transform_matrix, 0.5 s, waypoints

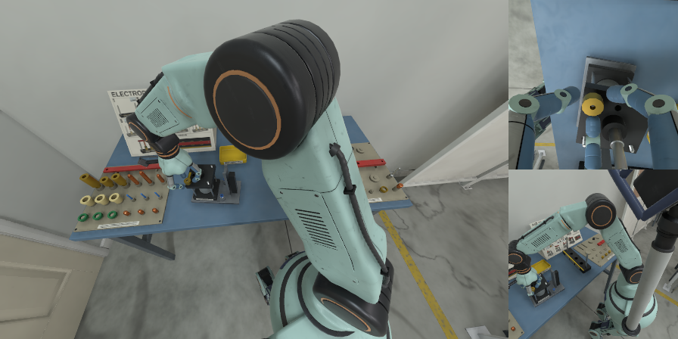R 429 269 1010, 0 0 -100, 69 -72 0, 35, tips 0 -25 146, 23 13 146, -22 13 146. Base. Head -24 54. Camera 39 180 1520, 53 -24 -81, -41 -91 0
matrix: 0.725 0.689 -0.004 0.429 0.689 -0.725 0.003 0.269 -0.001 -0.004 -1.000 1.010; gripper: 0.035; thumb: 0.000 -0.025 0.146; index: 0.023 0.013 0.146; middle: -0.022 0.013 0.146
base: 0.000 0.000 0.000
head: -0.419 0.948

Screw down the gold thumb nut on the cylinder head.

matrix: 0.585 0.811 -0.004 0.428 0.811 -0.585 0.002 0.269 -0.001 -0.004 -1.000 1.010; middle: -0.022 0.014 0.146
